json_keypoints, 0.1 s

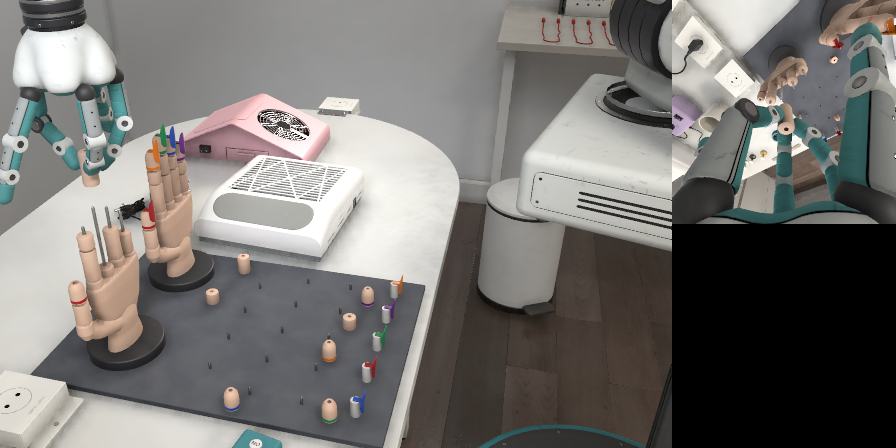R 584 448 281, -1 -1 -100, -97 -25 1, 10, tips 0 -13 145, 96 -32 142, 8 12 146, -6 10 145, -96 -31 142. Camera -13 907 598, 44 -74 -50, -86 -51 -1
{"arm": {"points": [584.6, 448.6, 400.8, 598.4, 451.6, 280.7, 569.0, 444.1, 280.9], "thumb": [0.0, -13.3, 145.2], "index": [96.4, -31.6, 142.1], "middle": [8.1, 12.2, 145.9], "ring": [-6.4, 9.8, 145.3], "little": [-96.1, -31.1, 142.4]}}

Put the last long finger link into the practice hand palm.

{"arm": {"points": [587.1, 451.3, 390.3, 600.3, 454.7, 270.2, 572.3, 447.5, 270.4], "thumb": [0.0, 13.5, 124.3], "index": [96.1, -31.5, 142.3], "middle": [-5.2, -11.5, 127.0], "ring": [6.3, -10.9, 127.6], "little": [-95.8, -31.0, 142.5]}}
